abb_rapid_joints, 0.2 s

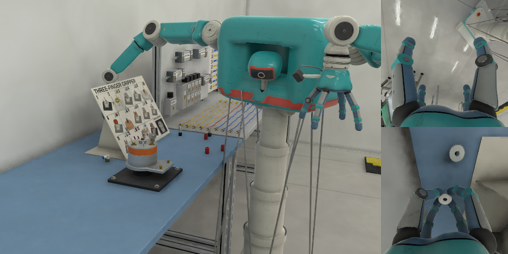R joints 25 92 -85 60 137 -43 -117, 211 -757 54, 0 1 -100, 35 94 1, 17, tips 0 -14 123, 16 0 122, 0 16 123, -14 0 123. L joints 38 82 -24 128 -86 101 -37, 337 367 305, 0 0 -100, 0 -100 0, 126, tips 0 73 123, 73 0 123, 0 -73 123, -73 0 123. Torso joints 551. Base. Camera 1255 791 536, -69 -68 -26, -71 71 3
T_ROB_R: MoveAbsJ [25.4,92.0,-85.5,60.0,136.6,-43.4,-116.7], vmax, fine, tool0;
T_ROB_R: g_MoveTo 17.0;
T_ROB_R: Set_thumb [0.0,-14.4,122.7];
T_ROB_R: Set_index [16.1,0.0,122.5];
T_ROB_R: Set_middle [0.0,16.0,122.6];
T_ROB_R: Set_ring [-14.5,0.0,123.1];
T_ROB_L: MoveAbsJ [37.8,81.5,-24.1,127.5,-85.7,101.4,-37.0], vmax, fine, tool0;
T_ROB_L: g_MoveTo 126.1;
T_ROB_L: Set_thumb [0.0,72.7,123.1];
T_ROB_L: Set_index [72.8,0.0,123.1];
T_ROB_L: Set_middle [0.0,-72.8,123.1];
T_ROB_L: Set_ring [-72.8,0.0,123.1];
Set_torso [551.0];
Set_base [0.0,0.0,0.0];

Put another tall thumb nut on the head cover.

T_ROB_R: MoveAbsJ [25.3,92.0,-85.4,59.9,136.7,-43.4,-116.8], vmax, fine, tool0;
T_ROB_R: g_MoveTo 2.0;
T_ROB_R: Set_thumb [0.0,10.6,106.7];
T_ROB_R: Set_index [-15.9,0.0,98.5];
T_ROB_R: Set_middle [0.0,-18.0,97.6];
T_ROB_R: Set_ring [19.5,0.0,97.1];
T_ROB_L: MoveAbsJ [37.8,81.6,-24.0,127.5,-85.7,101.3,-37.0], vmax, fine, tool0;
